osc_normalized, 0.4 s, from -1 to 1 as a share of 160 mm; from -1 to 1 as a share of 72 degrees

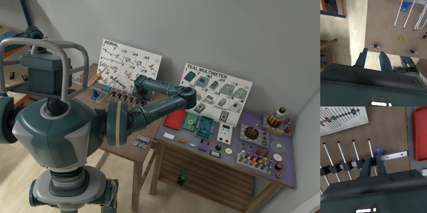R 446 -327 92, 25 -11 -96, -38 -92 1, 17. L 458 198 281, 0 0 -100, -45 -89 0, 36. Base. Camera -536 -270 1056, 70 -12 -71, -5 -99 11

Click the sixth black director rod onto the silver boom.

[0.000, 0.002, 0.029, 0.000, 0.000, 0.000, 0.42, 0.000, 0.000, 0.000, 0.000, 0.000, 0.000, 0.35, 0.000, 0.000, 0.000]
